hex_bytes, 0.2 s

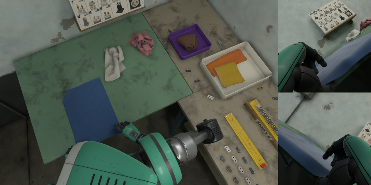R -124 1214 290, -64 64 43, -53 -76 36, 24, tips 15 20 124, 15 74 125, 6 43 74, -10 40 67, -22 39 60. L -326 1215 189, 5 64 76, -4 77 -64, 24, tips 15 -20 124, 15 -74 126, 6 -43 74, -10 -40 66, -22 -39 60. Base. Camera 2042, 0 92 39, 100 0 0

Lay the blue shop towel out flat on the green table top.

8077F17F1800800800C0180080080080080080080080080080080080080080080080180E7F3800800800BFF8007ED800800800800800800800800800800800800800800800800
